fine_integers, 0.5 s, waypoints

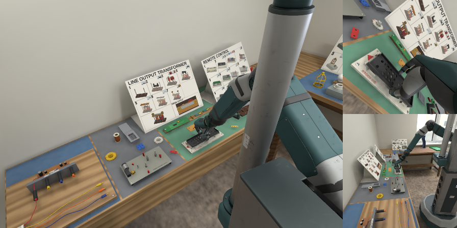R 86 635 36, 19 4 -98, -21 98 0, 30, tips 15 17 124, 15 78 125, 6 45 63. Base. Camera -307 -45 785, 26 75 -61, 93 -37 -6
8640,63528,3616,-3060,29281,319,2988,1491,1652,12417,1520,7804,12548,629,4476,6302,0,0,0

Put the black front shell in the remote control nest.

8597,63461,2916,-3035,29266,306,1501,1615,2711,12321,1608,6676,12406,631,4482,6298,-4,0,2
